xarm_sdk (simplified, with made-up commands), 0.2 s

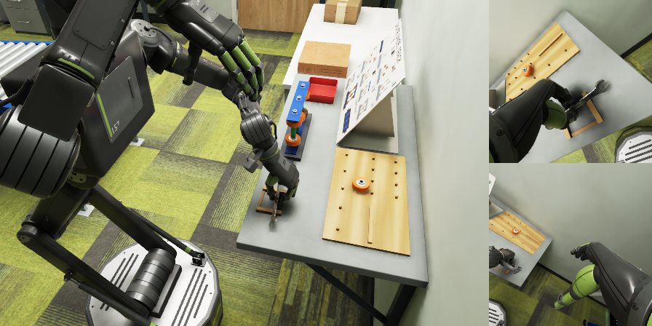R 405 -136 1283, 0 0 -100, 100 0 0, 96, tips 15 -12 123, 21 106 124, 4 106 125, -13 107 122, -28 104 102. L 464 62 821, -22 0 -98, -98 0 22, 3, tips 15 -37 124, 24 -55 125, 6 -54 124, -9 -40 62, -21 -39 56. Base. Camera 599 -653 1599, -22 71 -67, 96 27 -3
right.set_servo_cartesian([404.6, -136.2, 1282.9, -179.8, -0.1, 89.9])
right.set_gripper_position(850)
right.move_thumb(15.0, -11.9, 123.1)
right.move_index(21.1, 105.6, 124.2)
right.move_middle(4.0, 106.2, 125.3)
right.move_ring(-12.5, 106.7, 121.6)
right.move_little(-28.1, 104.3, 102.2)
left.set_servo_cartesian([463.6, 61.8, 821.4, 167.5, -0.1, -89.8])
left.set_gripper_position(26)
left.move_thumb(15.5, -36.7, 124.0)
left.move_index(23.5, -55.4, 124.8)
left.move_middle(5.8, -53.8, 124.5)
left.move_ring(-9.5, -40.2, 62.2)
left.move_little(-21.0, -39.5, 56.1)
base.move(0.0, 0.0, 0.0)

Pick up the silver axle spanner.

right.set_servo_cartesian([404.4, -135.9, 1283.0, -179.9, 0.0, 89.9])
left.set_servo_cartesian([463.2, 61.8, 824.2, 171.7, 0.2, -89.8])
left.move_thumb(15.5, -37.0, 123.7)
left.move_index(22.7, -56.1, 124.7)
left.move_middle(5.9, -54.7, 124.5)
left.move_ring(-9.5, -40.2, 62.3)
left.move_little(-20.6, -39.8, 56.4)
